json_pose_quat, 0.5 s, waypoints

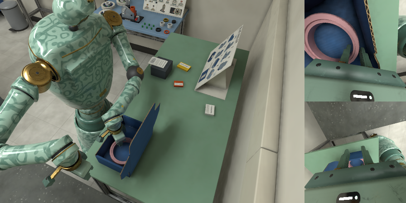R 424 -419 972, 1 0 -100, -100 -9 -1, 36. L 388 -179 802, 0 0 -100, -88 48 0, 29. Base. Camera 782 -504 1726, -32 54 -78, 86 51 -1
{"right": {"position": [0.424, -0.419, 0.972], "rotation": [0.003, -0.738, 0.674, -0.001], "gripper": 0.036}, "left": {"position": [0.388, -0.179, 0.802], "rotation": [0.001, -0.509, 0.861, 0.000], "gripper": 0.029}, "base": [0.000, 0.000, 0.000]}

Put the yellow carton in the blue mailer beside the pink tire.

{"left": {"position": [0.388, -0.179, 0.807], "rotation": [0.001, -0.510, 0.860, 0.000], "gripper": 0.024}}
